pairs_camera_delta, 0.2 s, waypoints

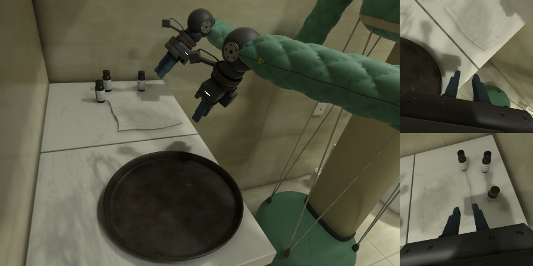R -136 -209 875, -67 72 19, -40 -57 72, 28. L 3 -50 674, -41 59 70, 55 -45 71, 28. Camera 437, 14 -82 -56

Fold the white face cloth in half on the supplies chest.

R: position x=+3 y=+10 z=+11 rotation rx=-1.5 ry=-2.0 rz=+1.7 | L: position x=-24 y=-13 z=+42 rotation rx=-0.2 ry=+3.2 rz=+5.9
